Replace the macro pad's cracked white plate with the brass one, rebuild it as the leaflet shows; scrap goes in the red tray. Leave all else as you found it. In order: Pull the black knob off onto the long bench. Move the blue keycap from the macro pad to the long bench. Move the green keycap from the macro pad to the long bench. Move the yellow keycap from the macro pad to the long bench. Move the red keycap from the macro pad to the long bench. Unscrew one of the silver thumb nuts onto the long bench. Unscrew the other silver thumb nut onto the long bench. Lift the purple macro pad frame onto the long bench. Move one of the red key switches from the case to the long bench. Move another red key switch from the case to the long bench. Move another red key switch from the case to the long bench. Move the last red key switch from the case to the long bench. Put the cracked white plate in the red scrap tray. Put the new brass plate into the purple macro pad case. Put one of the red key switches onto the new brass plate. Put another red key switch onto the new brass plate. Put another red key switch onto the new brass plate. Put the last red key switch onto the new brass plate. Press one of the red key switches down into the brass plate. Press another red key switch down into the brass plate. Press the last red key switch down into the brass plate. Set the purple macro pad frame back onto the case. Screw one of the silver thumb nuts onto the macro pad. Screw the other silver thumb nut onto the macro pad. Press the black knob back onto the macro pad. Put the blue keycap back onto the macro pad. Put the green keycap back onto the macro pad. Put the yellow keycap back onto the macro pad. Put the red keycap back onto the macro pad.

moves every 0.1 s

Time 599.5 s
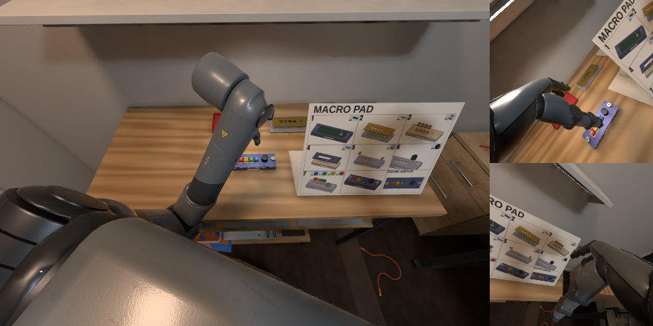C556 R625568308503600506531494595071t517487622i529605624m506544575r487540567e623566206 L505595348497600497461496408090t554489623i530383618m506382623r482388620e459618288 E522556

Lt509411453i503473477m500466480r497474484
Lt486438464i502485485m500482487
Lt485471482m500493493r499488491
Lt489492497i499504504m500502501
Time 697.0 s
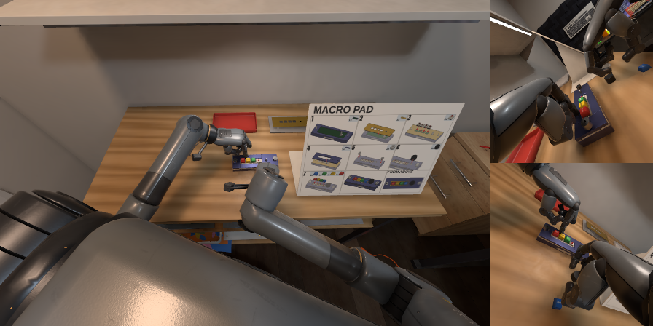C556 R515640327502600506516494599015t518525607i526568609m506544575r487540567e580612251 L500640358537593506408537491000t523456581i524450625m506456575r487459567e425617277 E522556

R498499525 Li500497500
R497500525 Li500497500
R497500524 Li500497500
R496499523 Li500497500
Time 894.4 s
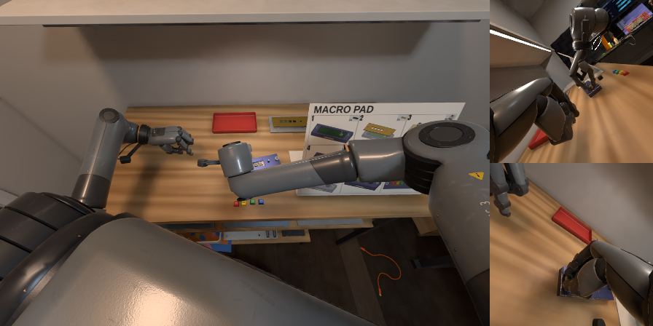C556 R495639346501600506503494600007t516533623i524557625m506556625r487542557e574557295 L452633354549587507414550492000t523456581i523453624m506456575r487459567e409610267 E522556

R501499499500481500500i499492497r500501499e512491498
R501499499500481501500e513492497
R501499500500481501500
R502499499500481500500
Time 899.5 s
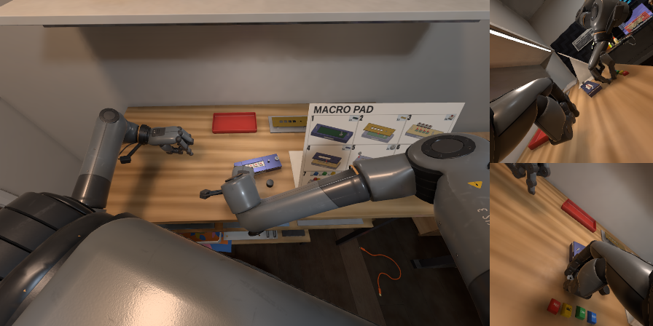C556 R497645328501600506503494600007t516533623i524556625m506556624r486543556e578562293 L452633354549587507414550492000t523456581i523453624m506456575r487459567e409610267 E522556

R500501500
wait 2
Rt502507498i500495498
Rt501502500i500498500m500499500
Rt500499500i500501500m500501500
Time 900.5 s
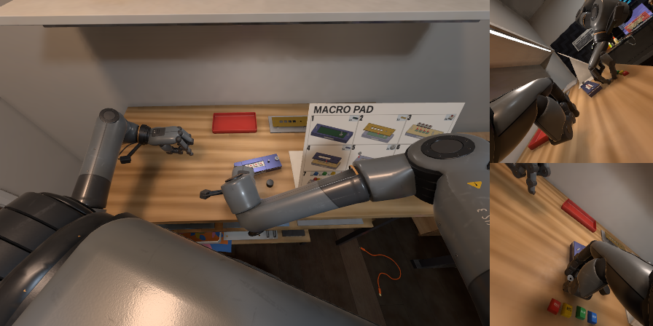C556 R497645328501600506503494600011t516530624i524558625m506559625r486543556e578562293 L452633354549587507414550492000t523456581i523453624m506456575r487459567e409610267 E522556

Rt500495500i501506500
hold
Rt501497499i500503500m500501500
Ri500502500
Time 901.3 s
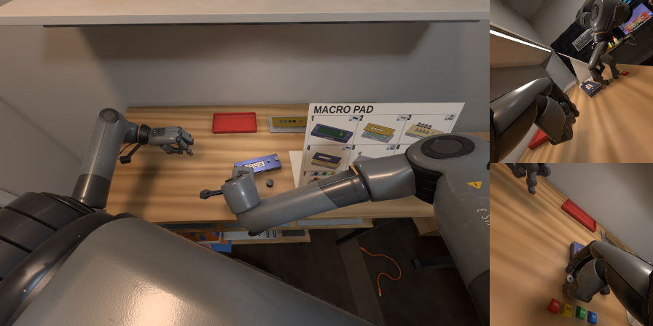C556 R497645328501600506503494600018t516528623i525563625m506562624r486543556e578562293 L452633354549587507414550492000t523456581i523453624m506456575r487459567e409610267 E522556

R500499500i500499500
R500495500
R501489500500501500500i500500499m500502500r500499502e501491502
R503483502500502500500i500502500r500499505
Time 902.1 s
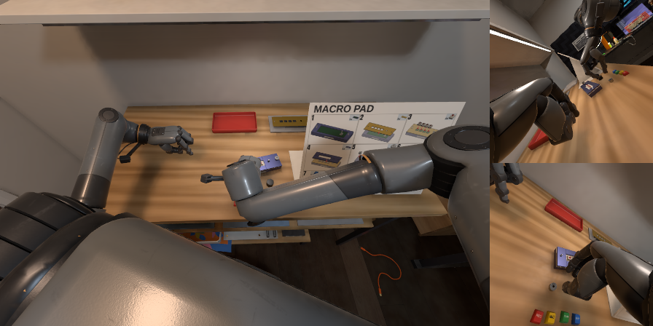C556 R501636331502600506516493599018t516529624i525564625m506564624r487540564e580557293 L452632354549587507414550492000t523456581i523453624m506456575r487459567e409610267 E522556

R519493514500515500500e503498499
R518494514500515500500e502498499
R518495515500515500500e502499499
R519497516500514500500
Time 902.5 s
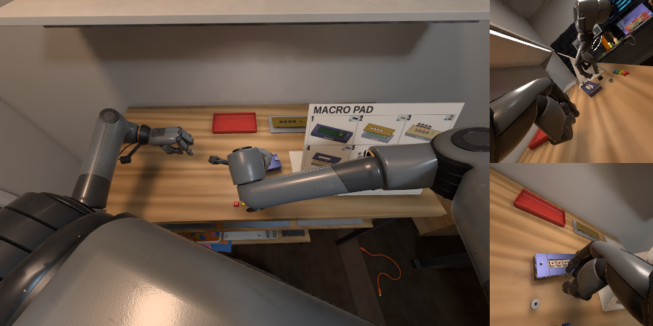C556 R511634338503600506540494592018t516529624i525564625m506564625r487540566e582557293 L452633354549587507414550492000t523456581i523453624m506456575r487459567e409610267 E522556

R520499517500513499500
R520499518500512500500
R520500518500512500500
R520500518500512500500
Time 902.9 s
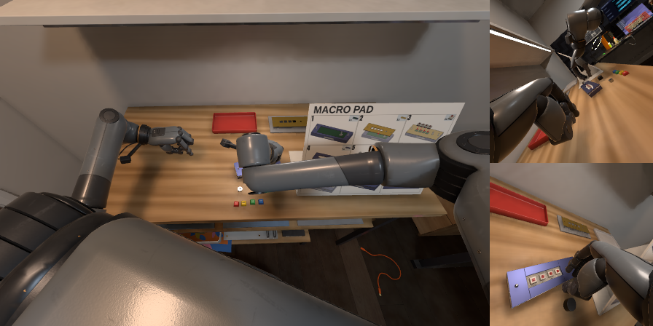C556 R519633346504600505556494583018t516529624i525564625m506564625r487540566e584558292 L452633354549587507414550492000t523456581i523453624m506456575r487459567e409610267 E522556

R520501517500512500500e500499500
R521501516500512499500
R521501516500511499500
R518502514500510500500
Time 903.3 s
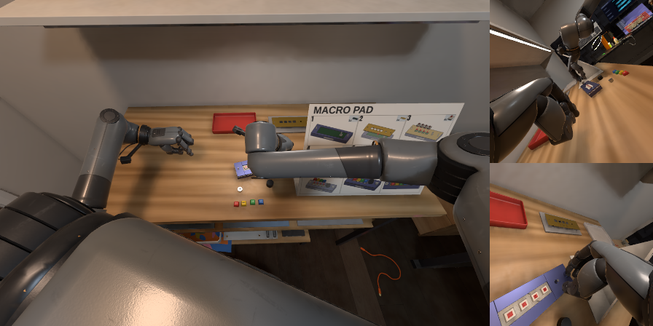C556 R528634352505600503569494572018t516529624i525564625m506564625r487540566e584559292 L452633354549587507414550492000t523456581i523453624m506456575r487459567e409610267 E522556

R514503511501508500500
R507505506
R502507502
R499505500500500500500
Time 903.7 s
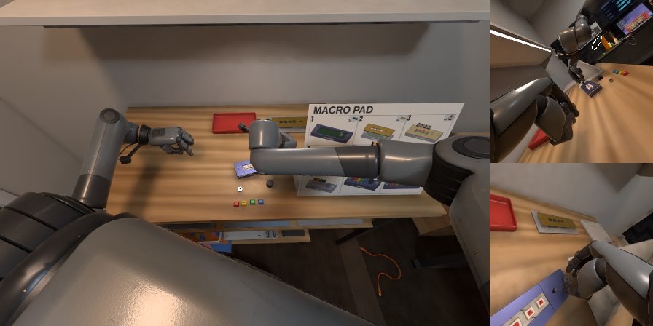C556 R531637355505600504573493568018t516529624i525564625m506564625r487540566e584560291 L452633354549587507414550492000t523456581i523453624m506456575r487459567e409610267 E522556

hold
hold
hold
R500502500
R501505500
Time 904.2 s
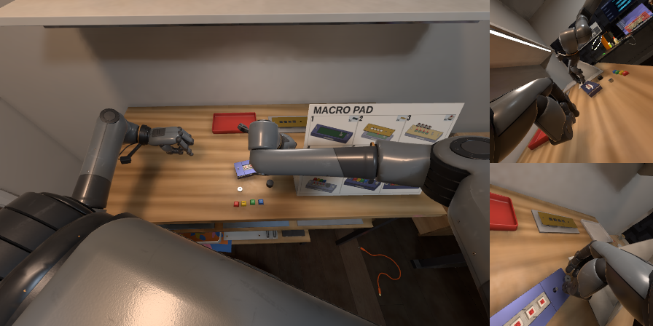C556 R531637355505600504573494568018t516529624i525564625m506564625r487540566e583561291 L452633354549587507414550492000t523456581i523453624m506456575r487459567e409610267 E522556

R501506500
R501505500
R500503500
R500502500
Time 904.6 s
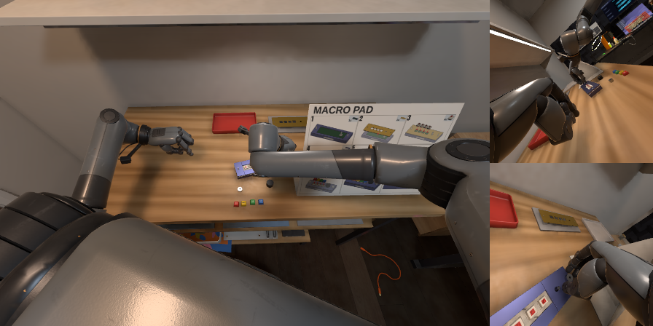C556 R531639354505600504573494568018t516529624i525564625m506564625r487540566e583562291 L452633354549587507414550492000t523456581i523453624m506456575r487459567e409610267 E522556

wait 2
Rt500504500i500498500m500497500
Rt500506500i500495500m500495500
hold
Rt500506500i500495500m500495500
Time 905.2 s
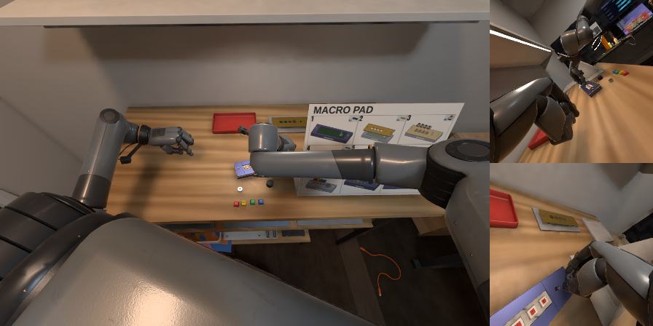C556 R531639355505600504573494568011t516533624i525561625m506560625r487540566e583562291 L452633354549587507414550492000t523456581i523453624m506456575r487459567e409610267 E522556

Rt501501500i500499500m500495500
Rm500495500
Rt501506498i500497499m500499499
Rt501511497i500495498m500498498r500500498
Rt501515495i499493498m500497497r500500497
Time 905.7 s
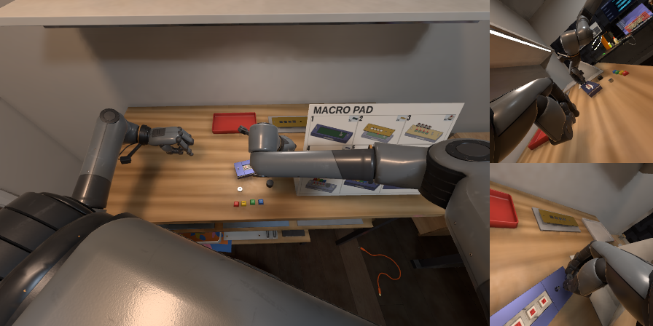C556 R531639355505600504573494568008t516534624i525560625m506557625r487540566e583562291 L452633354549587507414550492000t523456581i523453624m506456575r487459567e409610267 E522556

Rt501511497i500495498m500497498
Rr500500497
Rt502509498r500500497
hold
Rr500500497
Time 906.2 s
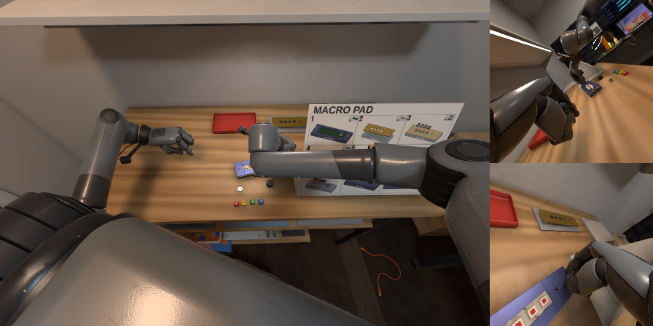C556 R531640355505600504573494568007t516535624i525560624m506557624r487540562e583562291 L452633354549587507414550492000t523456581i523453624m506456575r487459567e409610267 E522556

hold
hold
R501500500500497500500t502510497i500494499r500501498
R501500500500493500500
R500500500500489500500t501511497e507492499
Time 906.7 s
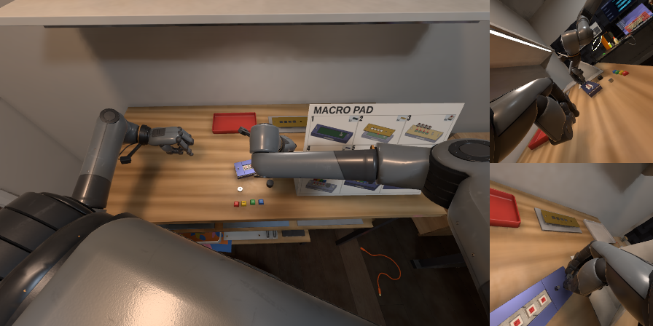C556 R531639355505600504570494571007t516535624i525560625m506557624r487541558e584562291 L452633354549587507414550492000t523456581i523453624m506456575r487459567e410610267 E522556

R500499499500486500500t501512496i499493498m500496499r500501499
R501500500500485500500t501513496
R501500500500485500500m500496498r500501499
R501500500500485500500r500501499
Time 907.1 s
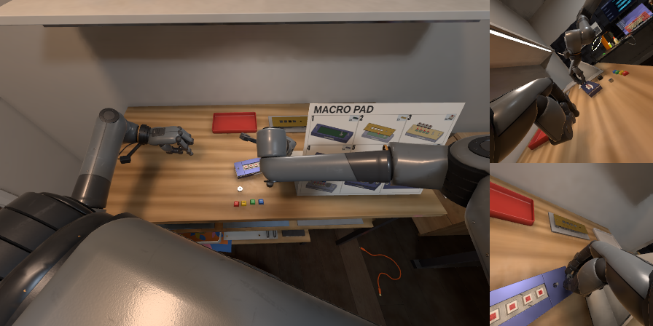C556 R531639355504600505555494583006t517535624i525559625m506557624r487542557e588558290 L452633354549587507414550492000t523456581i523453624m506456575r487459567e409610267 E522556

R501500500500485500500
R500500500500485500500
R500499500500484500500e510492495
R500499499500484500500e510491495
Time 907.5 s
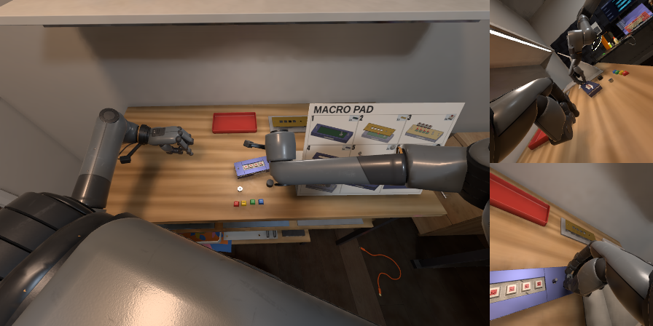C556 R531639355503600506533494594006t517536624i525559625m506557624r486543556e592556288 L452633354549587507414550492000t523456581i523453624m506456575r487459567e409610267 E522556

R501500499500485501500e510493495
R501500500500488501500
R501499499500491500500
hold
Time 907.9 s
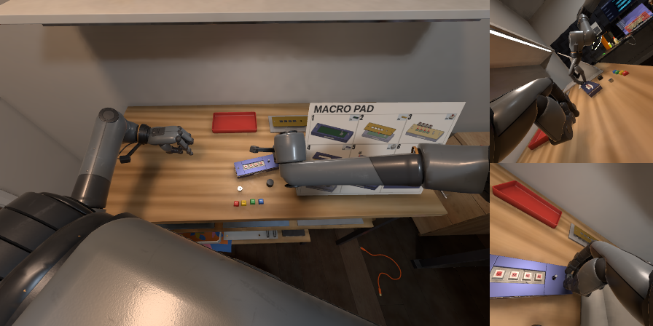C556 R530639355502600506516494598006t517536624i525560625m506557624r486543556e596553286 L452632354549587507414550492000t523456581i523453624m506456575r487459567e409610267 E522556

R500500500
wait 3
Rt500506498i500496498m500498499
Rt500501500i500501500m500499500
Rt500499500m500501500
Rt500499500i500502500m500502500
Rt500498500i500502500m500503500
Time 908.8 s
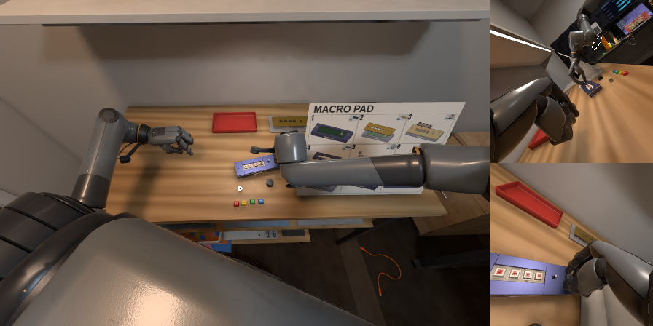C556 R530639355502600506514494599009t517534624i525561625m506558624r486543556e596553286 L452632354549587507414550492000t523456581i523453624m506456575r487459567e409610267 E522556

Rt500497500i500503500m500503500
Rt500494499i500504500m500506500r500499504
Rt500496500i500502500m500504501r500498506
Rr500498508
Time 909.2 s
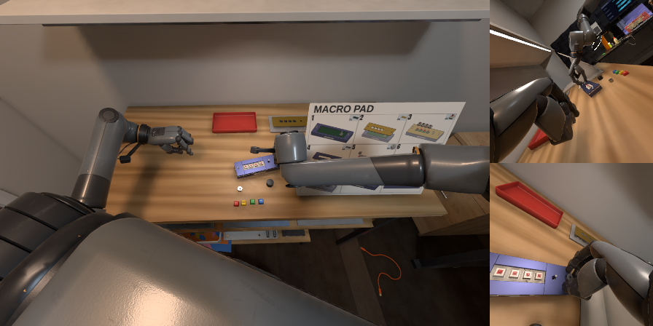C556 R530639355502600506514494599017t517530624i525565625m506563624r487542558e596553286 L452632354549587507414550492000t523456581i523453624m506456575r487459567e409610267 E522556

hold
R500500500500502500500t500496500i500504500m500504500r500500504
R500500501500505500500
R500500502500510500500r500500502
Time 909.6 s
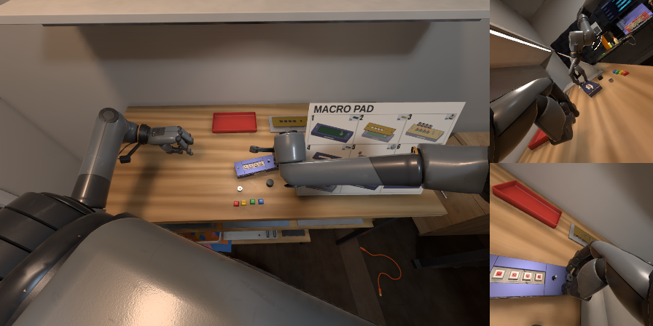C556 R530639355502600506518494598024t517526624i525568625m506567625r487541566e595553286 L452632354549587507414550492000t523456581i523453624m506456575r487459567e409610267 E522556

R500500502500515500500t500495500i500505500m500505500
R500500502500518500500t500497500i500503500
R500500502500519500500t500493500i501506500m500507500e487505507
R500500501500517500500e487503507
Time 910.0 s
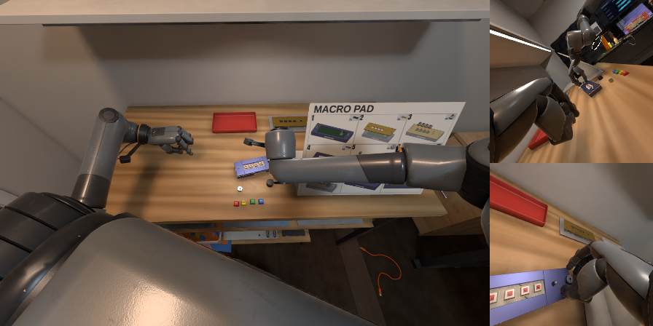C556 R531639356503600506538494592032t517523624i526572625m506571625r487540567e591556288 L452632354549587507414550492000t523456581i523453624m506456575r487459567e409610267 E522556

R501499502500513499500i500504500
R501500501500508500500
R500500500500503500500
hold
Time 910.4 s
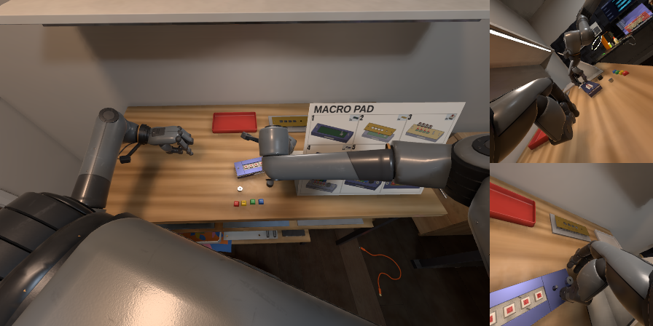C556 R531639356504600505553494585041t517518624i526576625m506575625r487540567e588558290 L452632354549587507414550492000t523456581i523453624m506456575r487459567e409610267 E522556

hold
hold
R503496502
R505492504
R501494510
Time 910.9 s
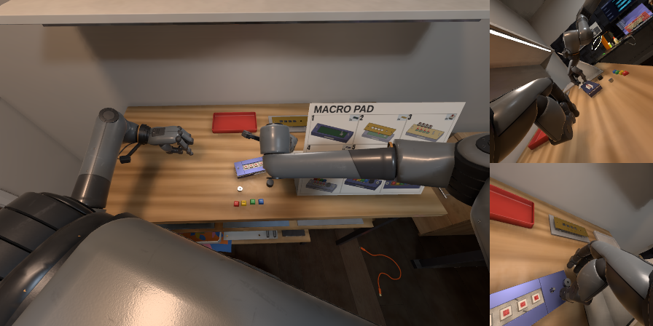C556 R532637357504600505553494585041t517518624i526576625m506575625r487540567e589557290 L452632354549587507414550492000t523456581i523453624m506456575r487459567e409610267 E522556

R496499516
R498505517
R503508513
R505507504
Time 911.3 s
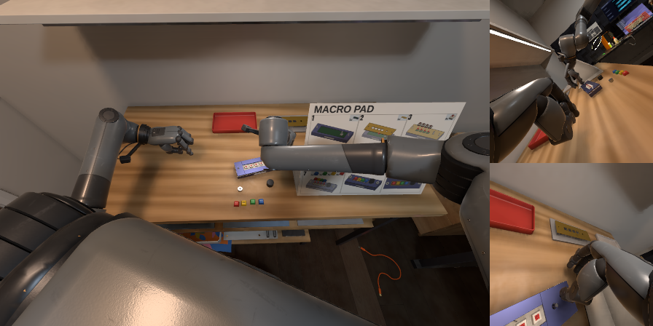C556 R532638363504600505553494585041t517518624i526576625m506575625r487540567e586558291 L452632354549587507414550492000t523456581i523453624m506456575r487459567e410610267 E522556

R503504496
R500502491
R500502490
R501502490
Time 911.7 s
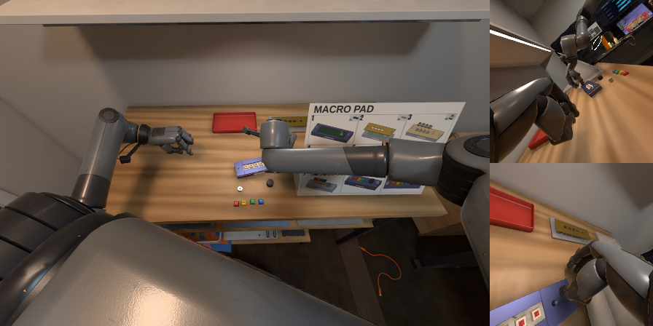C556 R532639362504600505553494585038t519521624i526576625m506575625r487540567e587559290 L452632354549587507414550492000t523456581i523453624m506456575r487459567e409610267 E522556

R503502491t497496500
R505502492t496495500e505496498
R507502493t495495500
R509502494t495496500
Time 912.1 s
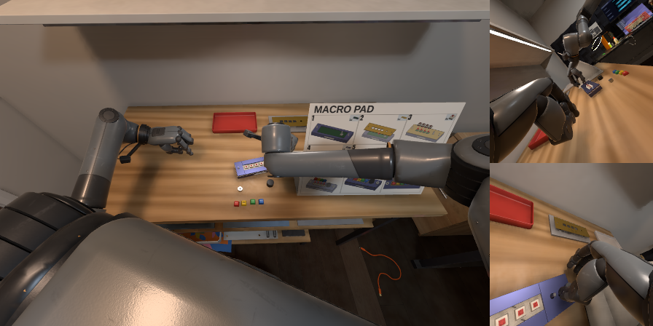C556 R533639358504600505553494585042t519517624i526576625m506575625r487540567e589557290 L452632354549587507414550492000t523456581i523453624m506456575r487459567e410610267 E522556

R510502495t495498500
R510501497
R509501499t498501500
R508501502t499502500
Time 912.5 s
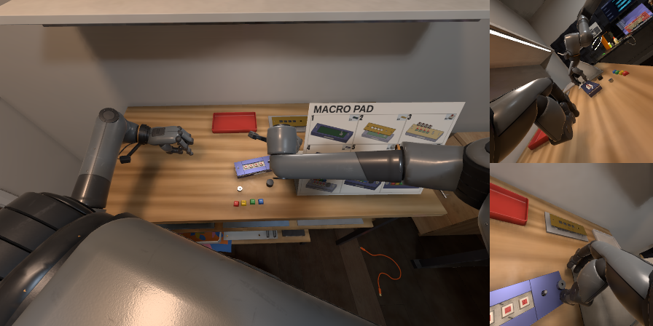C556 R537639357504600505553494585045t514514624i526576625m506575625r487540567e591557288 L452632354549587507414550492000t523456581i523453624m506456575r487459567e409610267 E522556

R508501503t500503500
R508501503t501504500
R507499502
R500495497t501504500
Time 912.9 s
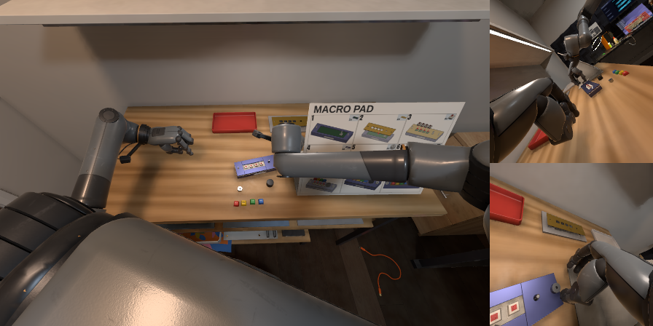C556 R539639358504600505553494585044t515516624i526576625m506575625r487540567e593557287 L452632354549587507414550492000t523456581i523453624m506456575r487459567e409610267 E522556

R490492493t502502500
R483493496t502500500
R481496502e486499508
R484499511e483500509
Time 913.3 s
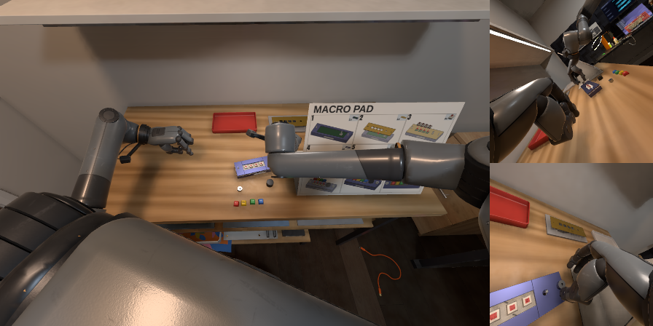C556 R534637357504600505553494585041t517518624i526576625m506576625r487540567e590556289 L452632354549587507414550492000t523456581i523453624m506456575r487459567e409610267 E522556

R489502516e484502508
R498505516
R504507513
R505506504
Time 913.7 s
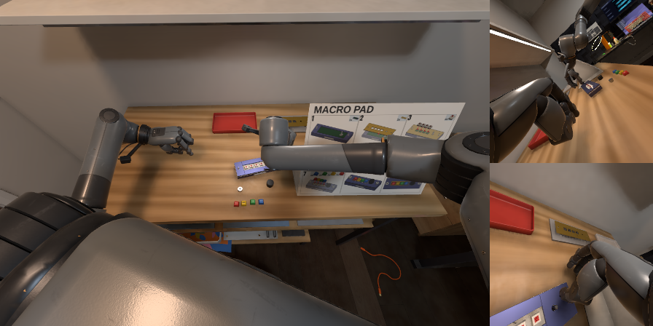C556 R532638363504600505553494585042t517518624i526576625m506576625r487540567e585558291 L452633354549587507414550492000t523456581i523453624m506456575r487459567e409610267 E522556

R502504496
R500502492
R500502491
R501501491
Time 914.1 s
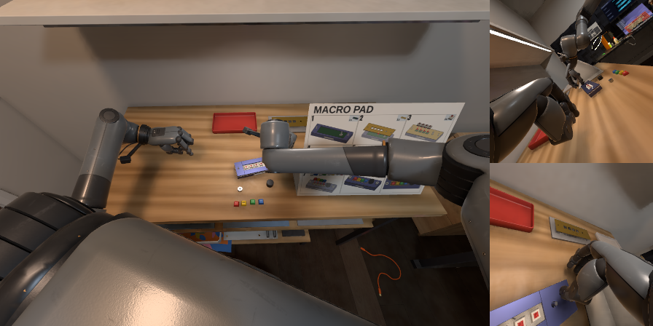C556 R532639362504600505553494585039t518520623i526576625m506576625r487540567e587558290 L452633354549587507414550492000t523456581i523453624m506456575r487459567e409610267 E522556

R503501492t498497500
R505501492t497496500
R506501492t496496500
R508501494t495496500
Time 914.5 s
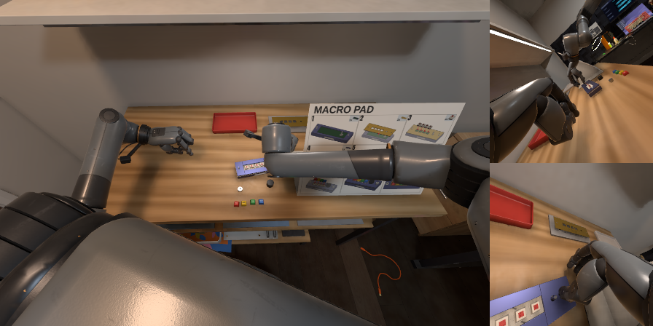C556 R533639359504600505553494585040t519519623i526576625m506576625r487540567e589558289 L452633354549587507414550492000t523456581i523453624m506456575r487459567e409610267 E522556

R509501495
R510501497t495499500
R510501499t495501500
R511501502
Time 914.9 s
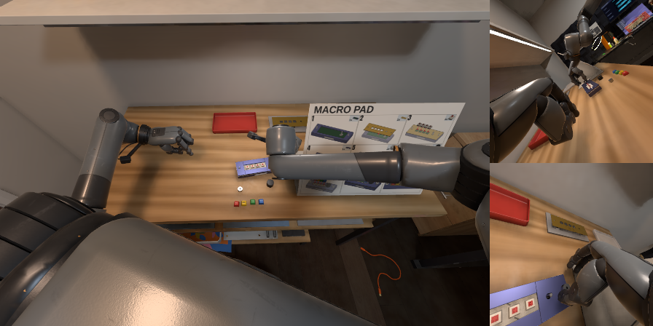C556 R536639357504600505553494585047t517512624i526576625m506576625r487540567e591558288 L452633354549587507414550492000t523456581i523453624m506456575r487459567e410610267 E522556

R511501504t497506500e503496499
R511501504t498509500
R509499503t500511500
R501495497t502512499
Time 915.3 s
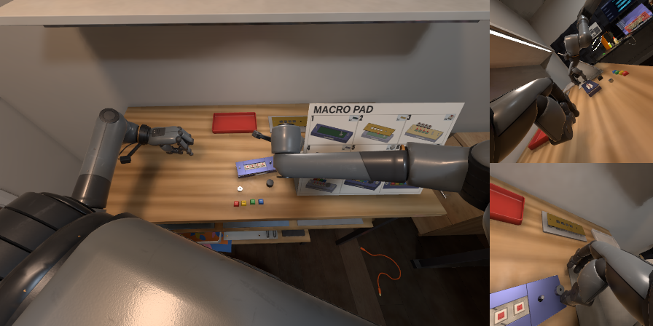C556 R539639358504600505553494585048t513512624i526576625m506576625r487540567e593557287 L452633354549587507414550492000t523456581i523453624m506456575r487459567e409610267 E522556

R491492492t503509499
R483493494t503501500
R480496500t503498500
R487498503t503497501 L499500500
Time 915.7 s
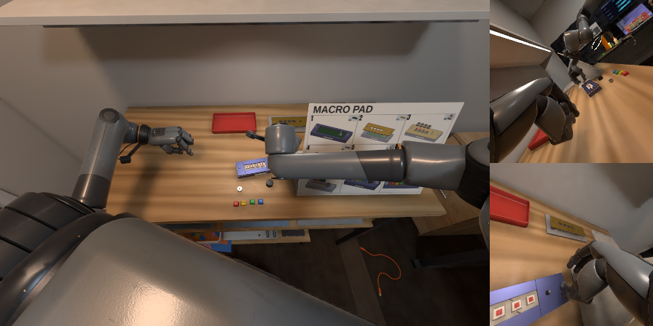C556 R534637356504600505553494585038t516521623i526576625m506576625r487540567e590557289 L452633354549587507414550492000t523456581i523453624m506456575r487459567e409610267 E522556

Rt501497500
R501500500
hold
hold
